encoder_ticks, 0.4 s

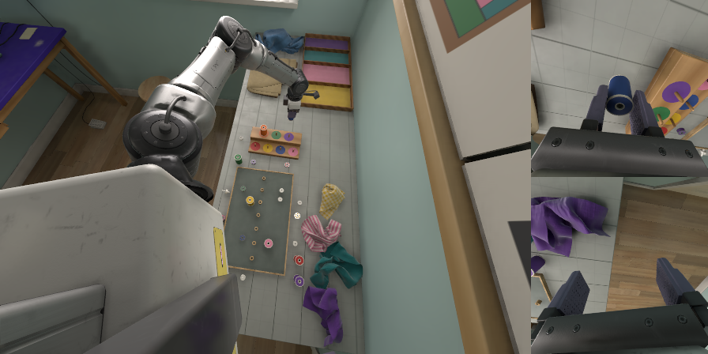R joints 16 69 -52 131 -129 79 -123, 293 -321 149, 0 0 -100, 0 -100 0, 94. L joints 66 71 -108 67 100 -50 -21, 422 639 102, 0 0 -100, -26 -97 0, 33. Torso joints 551. Head 79 69. Camera 171 55 815, 7 35 -93, 98 -20 0
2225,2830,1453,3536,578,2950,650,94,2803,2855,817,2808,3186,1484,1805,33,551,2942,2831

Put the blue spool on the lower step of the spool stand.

2225,2830,1453,3536,578,2951,651,94,2807,2862,817,2822,3179,1481,1814,23,551,2942,2831
